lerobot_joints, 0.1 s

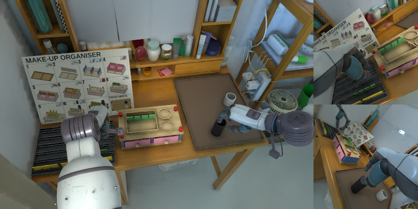R joints 77 44 -109 128 -10 -63 85, 531 -7 890, 38 8 -92, 80 48 37, 12, tips 21 35 153, 23 81 155, 9 55 93. L joints 25 42 -5 96 50 -65 -6, 684 435 874, 2 -5 -100, -97 24 -4, 13, tips 22 -41 154, 30 -75 155, 6 -75 155. Torso joints 545. Base. Camera 223 442 1605, 55 -26 -79, -39 -92 4
{"right_j1.pos": 77.3, "right_j2.pos": 44.0, "right_j3.pos": -108.9, "right_j4.pos": 127.7, "right_j5.pos": -10.4, "right_j6.pos": -63.2, "right_j7.pos": 84.8, "right_grip.pos": 10, "right_thumb_x.pos": 21.5, "right_thumb_y.pos": 35.1, "right_thumb_z.pos": 153.4, "right_index_x.pos": 23.4, "right_index_y.pos": 80.7, "right_index_z.pos": 155.3, "right_middle_x.pos": 8.7, "right_middle_y.pos": 54.5, "right_middle_z.pos": 92.7, "left_j1.pos": 24.6, "left_j2.pos": 41.6, "left_j3.pos": -4.8, "left_j4.pos": 95.5, "left_j5.pos": 49.8, "left_j6.pos": -64.7, "left_j7.pos": -6.2, "left_grip.pos": 11, "left_thumb_x.pos": 21.6, "left_thumb_y.pos": -41.3, "left_thumb_z.pos": 153.5, "left_index_x.pos": 29.7, "left_index_y.pos": -74.6, "left_index_z.pos": 154.8, "left_middle_x.pos": 6.2, "left_middle_y.pos": -75.1, "left_middle_z.pos": 154.7, "t1.pos": 545.4, "forward.pos": 0.0, "left.pos": 0.0, "turn_left.pos": 0.0}

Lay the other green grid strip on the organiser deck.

{"right_j1.pos": 77.3, "right_j2.pos": 44.0, "right_j3.pos": -108.9, "right_j4.pos": 127.7, "right_j5.pos": -10.4, "right_j6.pos": -63.3, "right_j7.pos": 84.7, "right_grip.pos": 10, "right_thumb_x.pos": 21.6, "right_thumb_y.pos": 35.8, "right_thumb_z.pos": 152.6, "right_index_x.pos": 23.4, "right_index_y.pos": 80.6, "right_index_z.pos": 155.3, "right_middle_x.pos": 8.7, "right_middle_y.pos": 54.5, "right_middle_z.pos": 92.7, "left_j1.pos": 22.9, "left_j2.pos": 43.6, "left_j3.pos": -3.4, "left_j4.pos": 91.8, "left_j5.pos": 51.8, "left_j6.pos": -61.7, "left_j7.pos": -10.5, "left_grip.pos": 11, "left_thumb_x.pos": 21.7, "left_thumb_y.pos": -41.1, "left_thumb_z.pos": 153.6, "left_index_x.pos": 29.4, "left_index_y.pos": -74.6, "left_index_z.pos": 154.8, "left_middle_x.pos": 6.2, "left_middle_y.pos": -75.6, "left_middle_z.pos": 154.6, "t1.pos": 545.4, "forward.pos": 0.0, "left.pos": 0.0, "turn_left.pos": 0.0}
